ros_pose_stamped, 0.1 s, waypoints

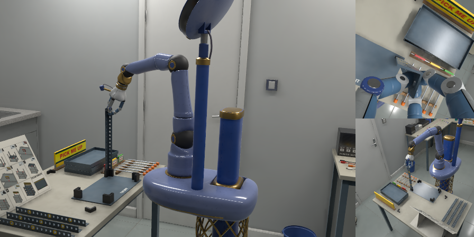R 509 -122 359, 40 0 -92, 0 -100 0, 0, tips 0 -8 145, 6 1 145, -3 2 145. Base. Camera -469 1615 738, 32 -93 -20, -94 -33 3
pose: {position: {x: 0.5091, y: -0.1222, z: 0.3587}, orientation: {x: 0.979, y: 0.002, z: 0.205, w: 0.002}}
gripper: {position: 0.0000}
thumb: {thumb_x: 0.0000, thumb_y: -0.0076, thumb_z: 0.1447}
index: {index_x: 0.0060, index_y: 0.0011, index_z: 0.1446}
middle: {middle_x: -0.0029, middle_y: 0.0019, middle_z: 0.1450}
base: {forward: 0.0000, left: 0.0000, turn_left: 0.000}

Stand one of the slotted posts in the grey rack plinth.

pose: {position: {x: 0.5057, y: -0.1219, z: 0.3379}, orientation: {x: 0.978, y: 0.004, z: 0.207, w: -0.001}}
gripper: {position: 0.0408}
thumb: {thumb_x: 0.0000, thumb_y: 0.0184, thumb_z: 0.1260}
index: {index_x: -0.0272, index_y: -0.0157, index_z: 0.1123}
middle: {middle_x: 0.0304, middle_y: -0.0178, middle_z: 0.1107}
